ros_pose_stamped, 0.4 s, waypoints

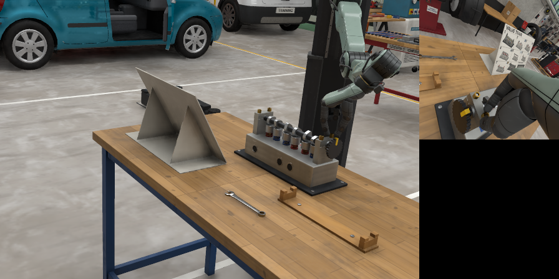R 760 4 1045, 1 0 -100, -6 -100 0, 3, tips 18 40 149, 22 70 151, 8 54 76, -14 52 68. Base. Camera 2314 -58 1549, -92 -20 -35, -23 97 7
pose: {position: {x: 0.7604, y: 0.0041, z: 1.0448}, orientation: {x: -1.000, y: 0.031, z: -0.005, w: 0.000}}
gripper: {position: 0.0026}
thumb: {thumb_x: 0.0182, thumb_y: 0.0403, thumb_z: 0.1489}
index: {index_x: 0.0215, index_y: 0.0702, index_z: 0.1508}
middle: {middle_x: 0.0080, middle_y: 0.0538, middle_z: 0.0758}
ring: {ring_x: -0.0136, ring_y: 0.0519, ring_z: 0.0678}
base: {forward: 0.0000, left: 0.0000, turn_left: 0.000}

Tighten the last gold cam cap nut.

pose: {position: {x: 0.7603, y: 0.0044, z: 1.0441}, orientation: {x: -1.000, y: 0.030, z: -0.002, w: 0.002}}
gripper: {position: 0.0116}
thumb: {thumb_x: 0.0192, thumb_y: 0.0345, thumb_z: 0.1489}
index: {index_x: 0.0204, index_y: 0.0776, index_z: 0.1504}
middle: {middle_x: 0.0080, middle_y: 0.0533, middle_z: 0.0798}
ring: {ring_x: -0.0136, ring_y: 0.0509, ring_z: 0.0723}
